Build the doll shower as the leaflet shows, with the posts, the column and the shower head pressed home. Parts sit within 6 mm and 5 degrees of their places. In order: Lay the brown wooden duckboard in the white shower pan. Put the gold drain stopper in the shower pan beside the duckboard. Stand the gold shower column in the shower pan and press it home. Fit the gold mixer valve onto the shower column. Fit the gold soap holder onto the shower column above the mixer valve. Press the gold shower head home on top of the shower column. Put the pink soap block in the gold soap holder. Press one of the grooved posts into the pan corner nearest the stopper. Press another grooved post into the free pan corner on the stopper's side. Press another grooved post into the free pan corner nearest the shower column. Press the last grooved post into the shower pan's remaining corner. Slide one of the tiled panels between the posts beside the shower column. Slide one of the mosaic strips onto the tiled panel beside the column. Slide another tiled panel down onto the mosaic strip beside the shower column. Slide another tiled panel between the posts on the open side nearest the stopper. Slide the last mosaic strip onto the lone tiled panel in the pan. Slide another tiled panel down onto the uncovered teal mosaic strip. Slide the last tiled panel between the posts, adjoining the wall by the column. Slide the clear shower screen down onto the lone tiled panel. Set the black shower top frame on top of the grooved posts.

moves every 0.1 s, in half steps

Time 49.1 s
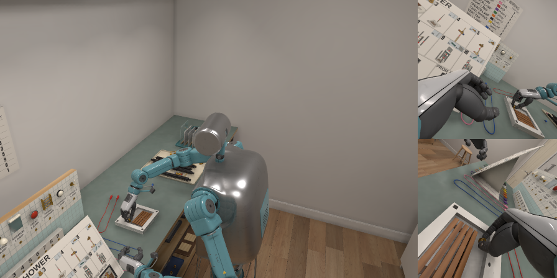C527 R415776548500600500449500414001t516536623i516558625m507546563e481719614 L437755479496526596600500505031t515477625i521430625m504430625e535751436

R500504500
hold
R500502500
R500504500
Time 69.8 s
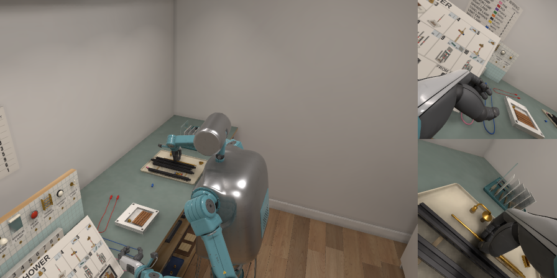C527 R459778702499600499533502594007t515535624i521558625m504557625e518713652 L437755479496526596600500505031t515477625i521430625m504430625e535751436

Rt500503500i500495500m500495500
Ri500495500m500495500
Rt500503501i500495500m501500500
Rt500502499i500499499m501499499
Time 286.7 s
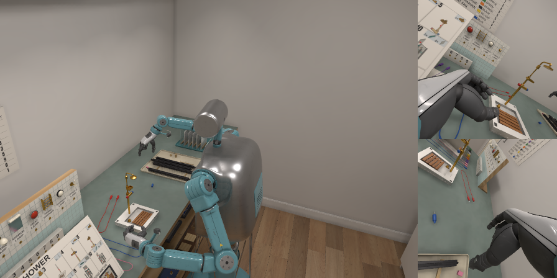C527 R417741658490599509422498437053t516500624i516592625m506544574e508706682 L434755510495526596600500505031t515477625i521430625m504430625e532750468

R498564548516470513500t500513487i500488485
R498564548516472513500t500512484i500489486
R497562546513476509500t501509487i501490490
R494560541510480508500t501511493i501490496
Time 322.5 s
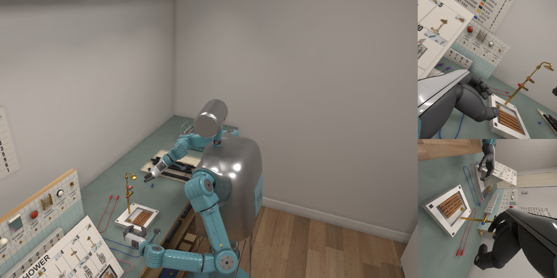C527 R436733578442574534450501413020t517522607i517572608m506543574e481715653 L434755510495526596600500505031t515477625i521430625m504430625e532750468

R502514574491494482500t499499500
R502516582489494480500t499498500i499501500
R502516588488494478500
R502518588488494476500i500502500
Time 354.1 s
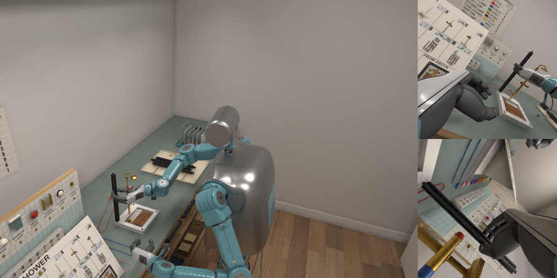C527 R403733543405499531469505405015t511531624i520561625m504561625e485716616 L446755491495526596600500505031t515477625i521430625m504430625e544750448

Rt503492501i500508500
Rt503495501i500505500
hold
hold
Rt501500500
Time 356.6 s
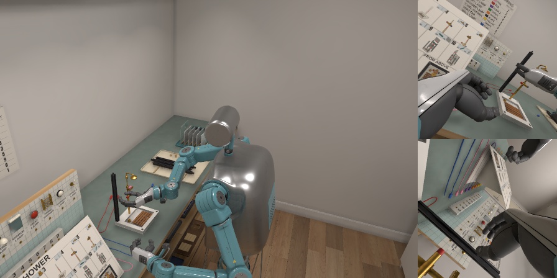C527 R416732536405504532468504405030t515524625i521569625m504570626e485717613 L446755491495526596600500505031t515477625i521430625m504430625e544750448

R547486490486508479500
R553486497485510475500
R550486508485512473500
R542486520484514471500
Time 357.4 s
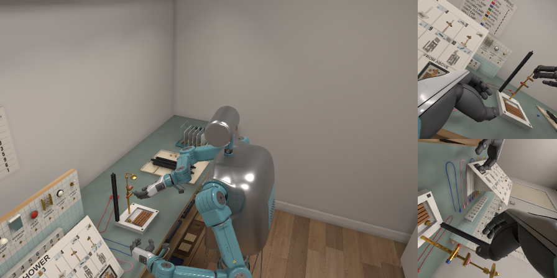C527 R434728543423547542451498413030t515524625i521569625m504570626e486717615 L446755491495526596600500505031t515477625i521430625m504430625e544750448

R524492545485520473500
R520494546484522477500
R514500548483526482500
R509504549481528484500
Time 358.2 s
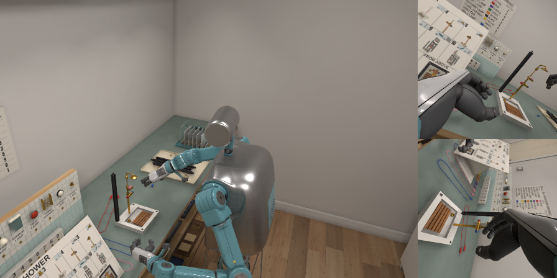C527 R440729563453575547424494435030t515524625i521569625m504570626e491723623 L446755491495526596600500505031t515477625i521430625m504430625e544750448

R500508556482530492500e511492534
R500510556482532492500
R498510556482532492500
R498508556482530492500
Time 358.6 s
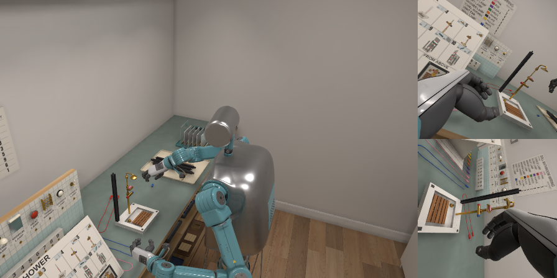C527 R441732577471585544410490459030t515524625i521569625m504570626e494724629 L446755491495526596600500505031t515477625i521430625m504430625e544750448

R500508556480530493500
R500510558479532491500
R498510558481532490500
R498510558482530492500e520506522
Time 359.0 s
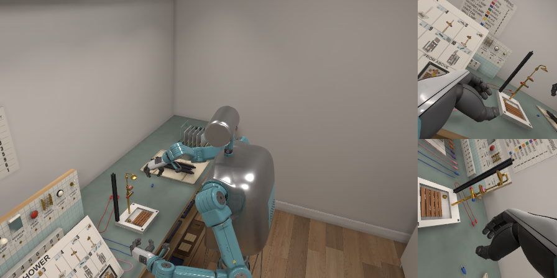C527 R441734589486592536402492482030t515524625i521569625m504570626e499727633 L446755491495526596600500505031t515477625i521430625m504430625e544750448

R500510558482530492500
R500510558482532492500
R500510558482532492500
R500510558484532494500
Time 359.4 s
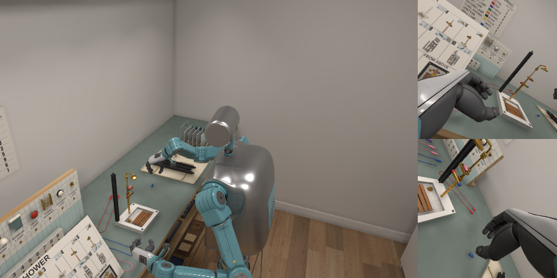C527 R441736601498597524400497505030t515524625i521569625m504570626e503729638 L446755491495526596600500505031t515477625i521430625m504430625e544750448

R498514558487532497500
R498514558489534499500
R500516558492536500500
R500516558495536503500
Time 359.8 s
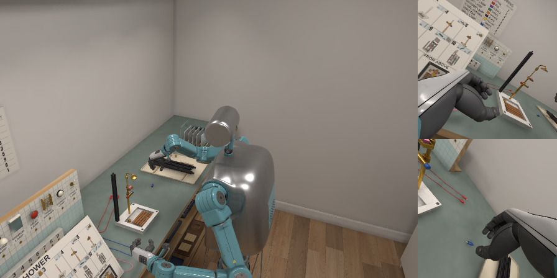C527 R442739613504599515405500530030t515524625i521569625m504570626e507731641 L446755491495526596600500505031t515477625i521430625m504430625e544750448

R501518560497536505500
R501518560497536505500
R502520557497536503500
R500518558497538503500e516502513
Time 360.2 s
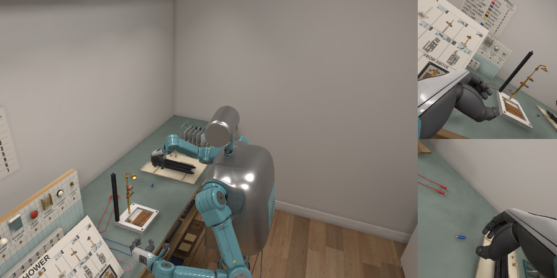C527 R442743625505599510416499554030t515524625i521569625m504570626e512733643 L446755491495526596600500505031t515477625i521430625m504430625e544750448

R501518560497538505500
R501518560497536505500
R501518560497536505500
R500518558497538505500
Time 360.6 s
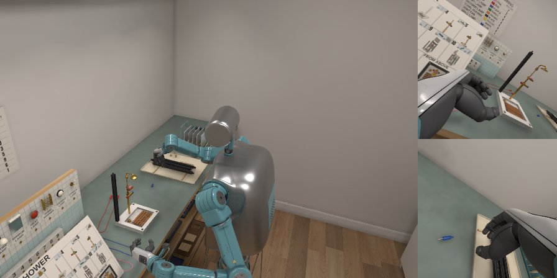C527 R442747638504600506434498575030t515524625i521569625m504570626e514733645 L446755491495526596600500505031t515477625i521430625m504430625e544750448

R500520558497538503500
R501518560497536503500
R503518559497536505500
R502518557497536505500
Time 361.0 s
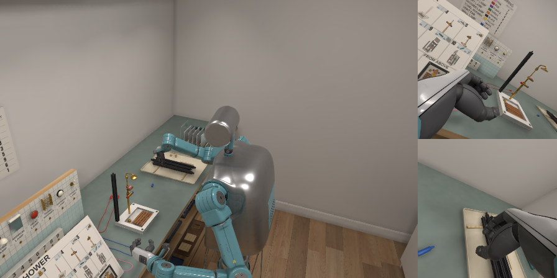C527 R442751650503600502458499591030t515524625i521569625m504570626e515734645 L446755491495526596600500505031t515477625i521430625m504430625e544750448

R502518555497536503500
R503518553497538503500m501499500
R505520550499538502500
R504520548500536502500t500501500
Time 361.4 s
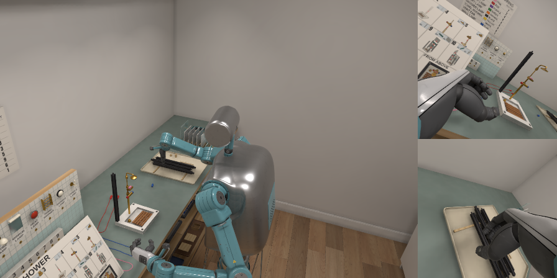C527 R443755660501600499481501598030t515524625i521569625m504569626e514734644 L446755491495526596600500505031t515477625i521430625m504430625e544750448

R504520547500536502500i500499500
R505522542500538502500i499500500m500499500
R506522540502538500500t500501500i500499500e484488496
R506522540502536500500
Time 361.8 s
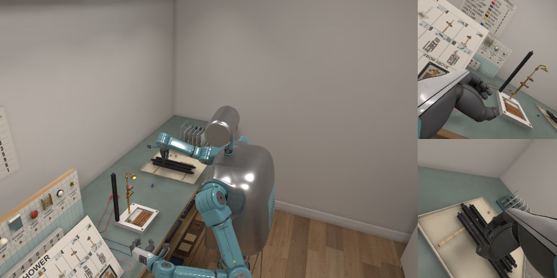C527 R444760671500600499512501599028t515525625i521569625m505568626e511732643 L446755491495526596600500505031t515477625i521430625m504430625e544750448

R505524536500532500500t500505499i500497499m500498499
R504524530500526500500t500502500i500498500
R503524520502518500500t500504499
R501522512502512500500t500499500
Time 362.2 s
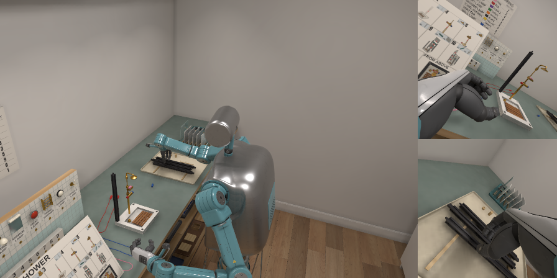C527 R445765678500600499531501595023t515528624i521567625m505567625e508730641 L446755491495526596600500505031t515477625i521430625m504430625e544750448

R501516506
R501510504
R500506502500500502500
hold
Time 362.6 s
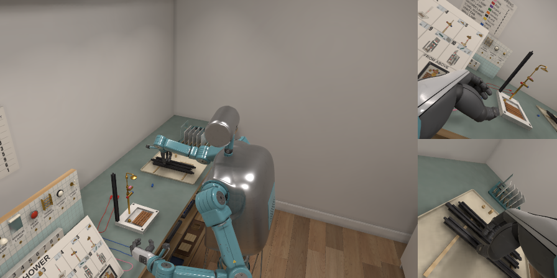C527 R445768679500600500534500594024t515527624i521566625m505566625e508730641 L446755491495526596600500505031t515477625i521430625m504430625e544750448

hold
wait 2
R500504500t500501500i500499500
R500510500t500505499i500496499m500499500
R498516500t500501500i500499500m499500500
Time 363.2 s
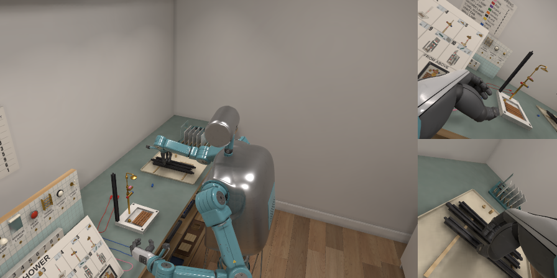C527 R445769679500600500534500594022t515528624i521565625m505566625e508731641 L446755491495526596600500505031t515477625i521430625m504430625e544750448

R496520501t501507499i500496499m500498500
R496518501500500498500t500500501i500501500m499500500
R498514500t500498501m500500501
Ri500503501
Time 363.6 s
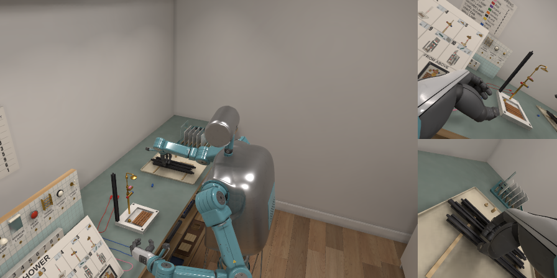C527 R444772679501600499534500594019t515531624i521564625m504566625e507731640 L446755491495526596600500505031t515477625i521430625m504430625e544750448

hold
hold
R500502498
R500506498
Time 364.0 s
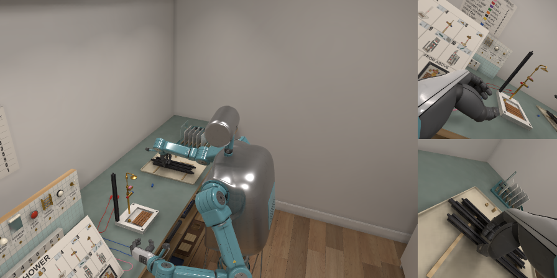C527 R444773679501600499534500594022t515528625i521566626m504566626e507731639 L446755491495526596600500505031t515477625i521430625m504430625e544750448

R500508498
R500508500
R500508500
R500508500
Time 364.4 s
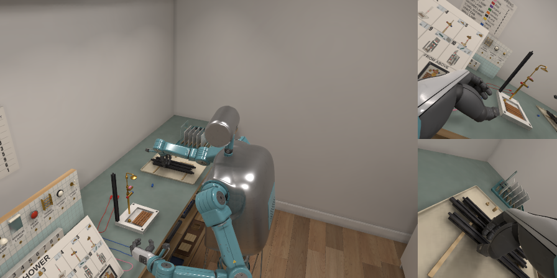C527 R444774678500600500534500594022t515528625i521566626m504565625e507731639 L446755491495526596600500505031t515477625i521430625m504430625e544750448

R500510500
R500500500m500501500
hold
hold
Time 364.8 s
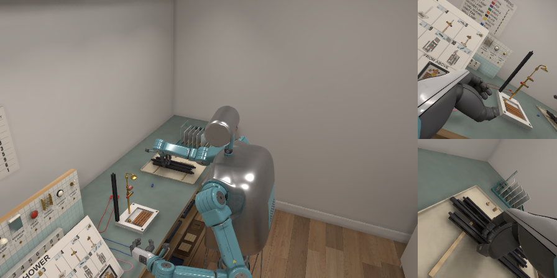C527 R444774678501600499534500594022t515528625i521566626m504565625e507732639 L446755491495526596600500505031t515477625i521430625m504430625e544750448

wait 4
R500500498
R499500494
R496502493
R496502493
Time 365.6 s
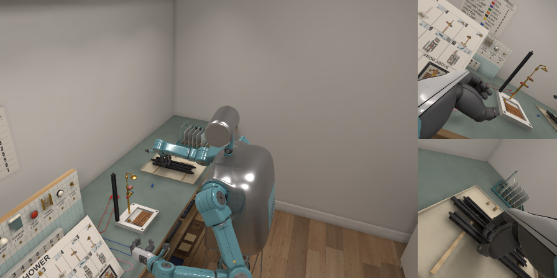C527 R444774678501600499534500594022t515528625i521566626m504566625e507732638 L446755491495526596600500505031t515477625i521430625m504430625e544750448

R499504494
R499506496
R499508496
R499508496
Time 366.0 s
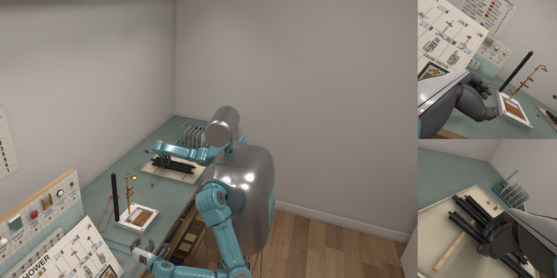C527 R443775677501600500534500594022t515528625i521566626m504566625e506732638 L446755491495526596600500505031t515477625i521430625m504430625e544750448

R500510498
R500508500
hold
hold
Rt500504500i500496500m500497500
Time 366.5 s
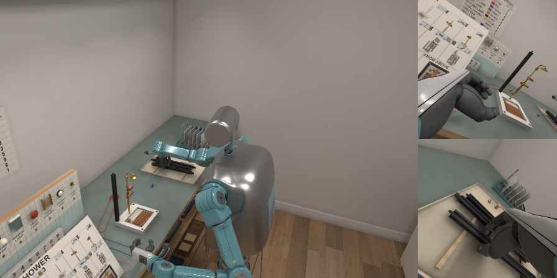C527 R443777676501600499534500594022t515528625i521566626m504566625e506732637 L446755491495526596600500505031t515477625i521430625m504430625e544750448

Rt500506500i500494500m500495500
Rm500495500
Rt500505500i500494500m500495500
Rt500500499i500494500m500499500
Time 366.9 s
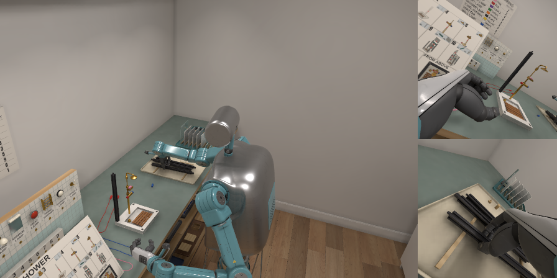C527 R443777676501600499534500594013t515533625i521561626m504562626e506732637 L446755491495526596600500505031t515477625i521430625m504430625e544750448

Rt501507498i500496499m500498499
Rt501516494i499491496m500496497
Rt503525491i499487494m500493497
Ri499486494
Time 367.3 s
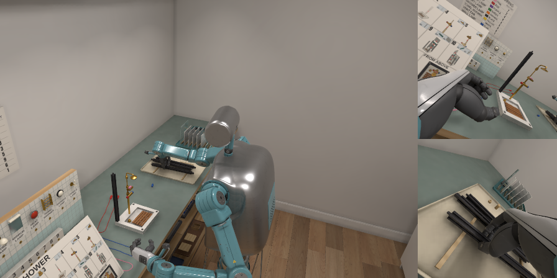C527 R443777676501600499534500594011t515534624i521559626m504561625e506732637 L446755491495526596600500505031t515477625i521430625m504430625e544750448

Rm501493497
hold
hold
R500496500
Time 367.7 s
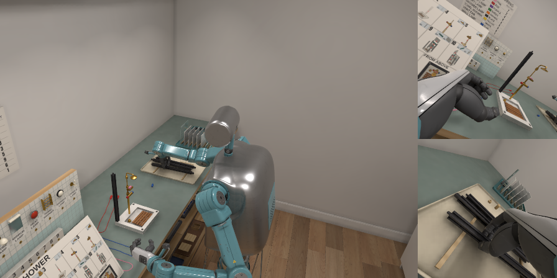C527 R443776676501600499534500594010t515535624i521559625m505561625e506732637 L446755491495526596600500505031t515477625i521430625m504430625e544750448

R500490500
R500482500
R500478500
R500474500
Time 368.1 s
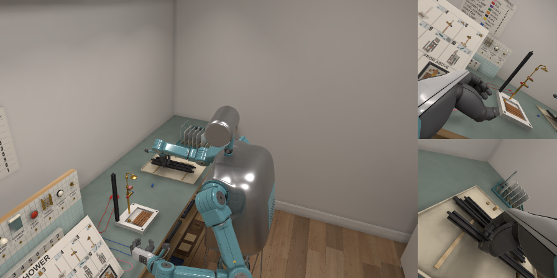C527 R443773676500600499533500594010t515535624i522559625m505561625e506732638 L446755491495526596600500505031t515477625i521430625m504430625e544750448

R500474500
R500476502
R500480502
R500488500
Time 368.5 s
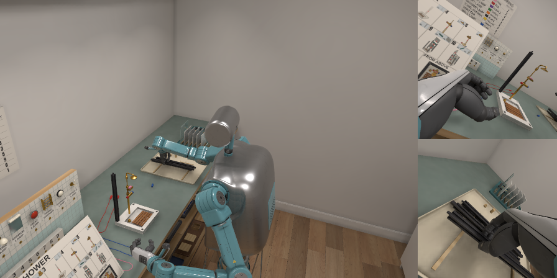C527 R443768676500600499534500594010t515535624i522559625m505561625e506731639 L446755491495526596600500505031t515477625i521430625m504430625e544750448

hold
hold
R500494500
R500486498
R501474498
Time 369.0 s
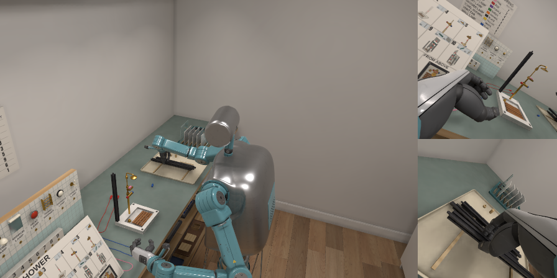C527 R443767676500600499534500594010t515535624i522559625m505561625e506730639 L446755491495526596600500505031t515477625i521430625m504430625e544750448

R503464495
R501456489501496504500
R496454483502494508500e495522472
R496456476501492512500e490542445
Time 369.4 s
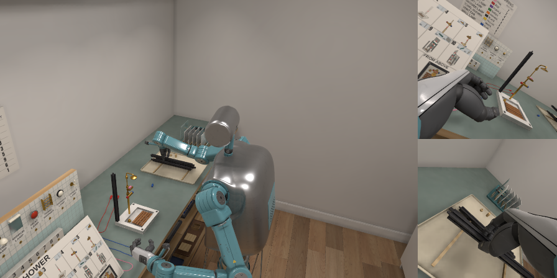C527 R443758674497600500531501595010t515535624i522559625m505561625e505731638 L446755491495526596600500505031t515477625i521430625m504430625e544750448

R499462471502490516500e497542449
R499464471504488522500
R496466468504486526500
R493468465503484526500
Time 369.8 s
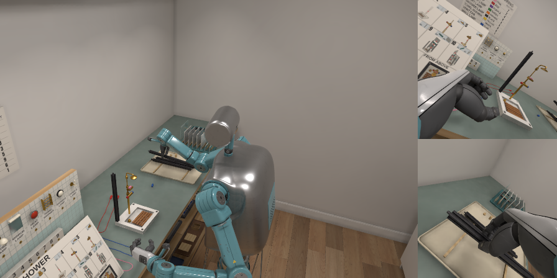C527 R442749668481598501522503597010t515535624i522559625m505561625e507739631 L446755491495526596600500505031t515477625i521430625m504430625e544750448

R491468463503484526500
R491468465503484526500
R491468465503484526500
R491468465503484526500
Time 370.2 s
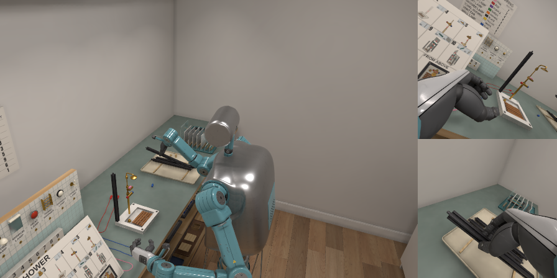C527 R439742660462593500510504599010t515535624i522559625m505561625e511744629 L446755491495526596600500505031t515477625i521430625m504430625e544750448

R491468465503484526500
R494468467503484526500
R493468465503484528500e523516500
R493470463501482527500
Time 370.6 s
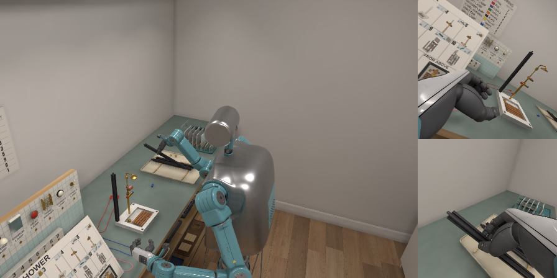C527 R437735652445583497497502600010t515535624i522559625m505561625e515748627 L446755491495526596600500505031t515477625i521430625m504430625e544750448

R493474463500482525500
R493478458496482524500
R494482454493480522500e522518488
R496486452493478522500e527514499
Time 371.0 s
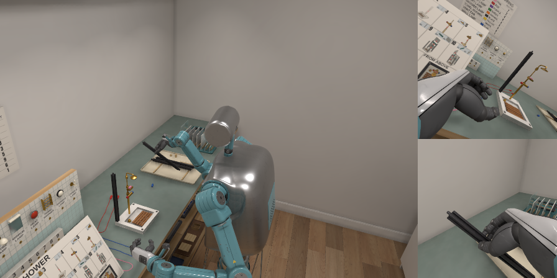C527 R435730643432572486483503598010t515535624i522559625m505561625e519751625 L446755491495526596600500505031t515477625i521430625m504430625e544750448

R497490449491478521500e531514507
R497490447488478519500
R497490447490476519500
R497490447491476521500
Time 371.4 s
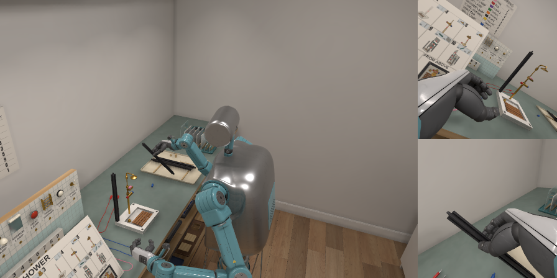C527 R434727631426560470466505594009t515535624i522559625m505561625e524755624 L446755491495526596600500505031t515477625i521430625m504430625e544750448

R497490447489478521500t504522491i499486494e527516485
R497488447489478521500e528512495
R497490447491478521500
R495490448491478521500e527510501
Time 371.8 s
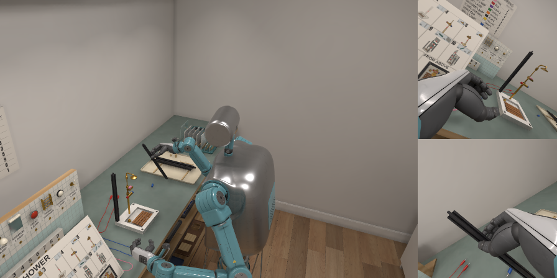C527 R433724619424545454450505587009t516535624i522559625m505561625e530758621 L446755491495526596600500505031t515477625i521430625m504430625e544750448

R494490446488476519500
R495492448488476519500e523508500
R494492446491478521500
R498492443490478519500
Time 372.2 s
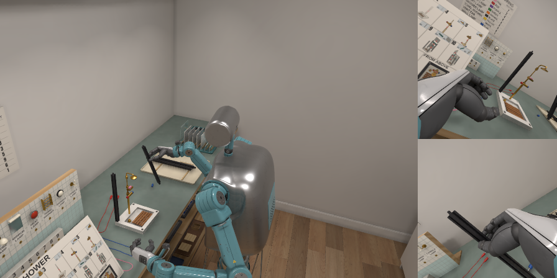C527 R432722609427532440438504578009t516535624i522559625m505561625e534759621 L446755491495526596600500505031t515477625i521430625m504430625e544750448

R501492438490478517500
R503496431489476515500
R507498422488476511500e510506489
R512500417490476509500e510500508
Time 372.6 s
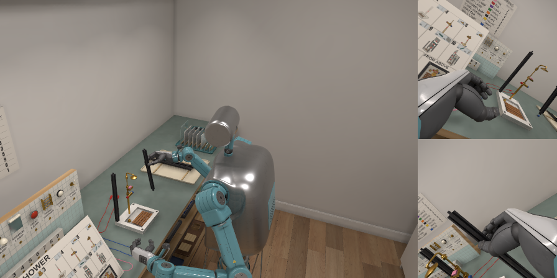C527 R433720594435518426425501566009t516535624i522559625m505561625e537761617 L446755491495526596600500505031t515477625i521430625m504430625e544750448

R515500414491476506500
R517502411489474507500
R516500409489474507500e499502490
R514502410489476507500e493496506
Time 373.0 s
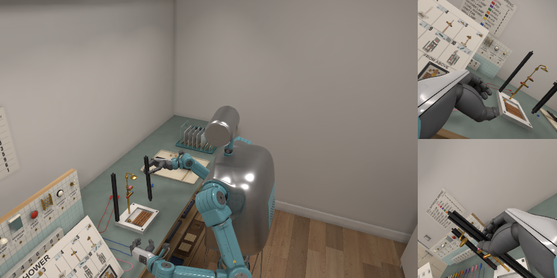C527 R437720572451508413413501550009t516535624i522559625m505561625e538761616 L446755491495526596600500505031t515477625i521430625m504430625e544750448

R513502412491478506500
R508504417493480504500e482496501
R503502425495484503500e479494499
R498504435497490503500e476494494
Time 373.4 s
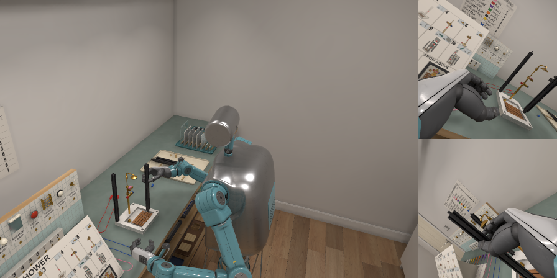C527 R439720556462502407407500538009t516536624i522559625m505560625e534761616 L446755491495526596600500505031t515477625i521430625m504430625e544750448

R493502440e476498477
R490504443
R488502443
R487504450
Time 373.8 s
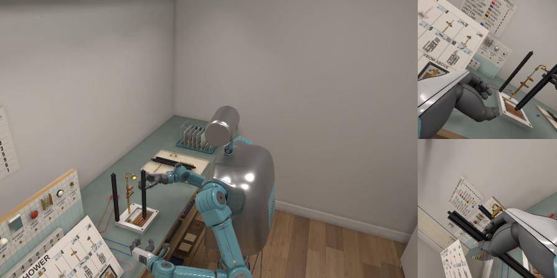C527 R437721541465501406406500535009t516536624i522559625m505560625e530761608 L446755491495526596600500505031t515477625i521430625m504430625e544750448

R489504455
R491506465
R493508473
R497508486
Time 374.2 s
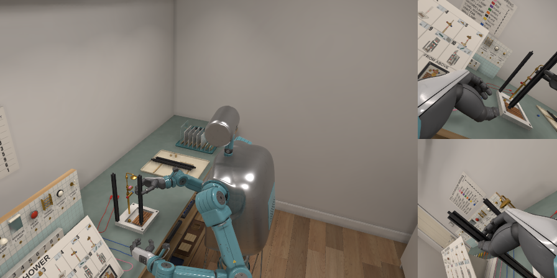C527 R435722533465501406406500535009t516536624i522559625m505560625e529761600 L446755491495526596600500505031t515477625i521430625m504430625e544750448

R499508494
hold
hold
hold
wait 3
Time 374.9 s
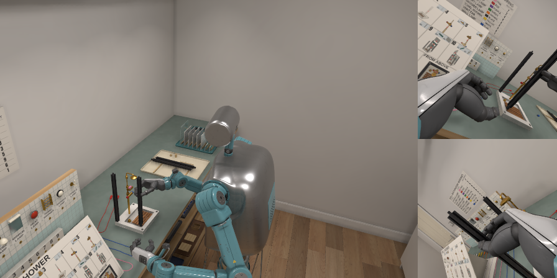C527 R435723533465501406406500535009t516536624i522559625m505560625e529761600 L446755491495526596600500505031t515477625i521430625m504430625e544750448

R502502501498502499500
R504504501496504499500
R504504499496506499500
R504504499495506497500e513504486
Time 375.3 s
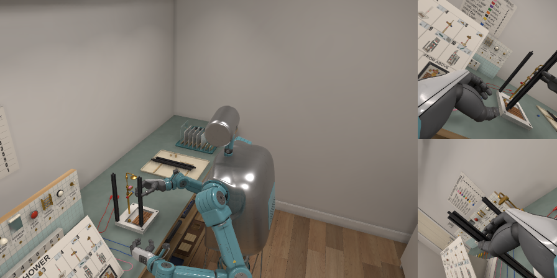C527 R435724533463499407407501537009t516536624i522559625m505560625e531762597 L446755491495526596600500505031t515477625i521430625m504430625e544750448

R504506499497506497500
R502508500498504499500e506502500
R502506500
R500506500
